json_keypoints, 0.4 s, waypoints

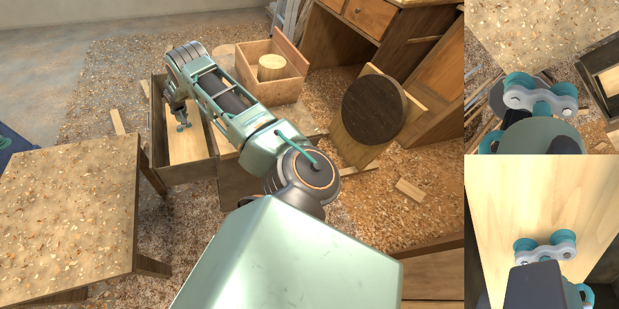R 616 -492 550, 1 -1 -100, -36 -93 0, 0. L 615 -4 924, 0 0 -100, 0 -100 0, 40. Camera 88 -63 1231, 30 -49 -82, -86 -52 0
{"right": {"points": [615.2, -490.7, 669.8, 620.0, -482.4, 549.8, 612.9, -501.1, 549.9]}, "left": {"points": [615.6, -3.8, 1043.9, 615.5, -33.8, 923.9, 615.5, 26.2, 923.9]}}

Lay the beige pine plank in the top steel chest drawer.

{"right": {"points": [608.4, -497.3, 611.8, 613.4, -489.1, 491.8, 606.4, -507.8, 491.9]}, "left": {"points": [614.7, -3.2, 1044.5, 614.6, -33.2, 924.5, 614.6, 26.8, 924.5]}}
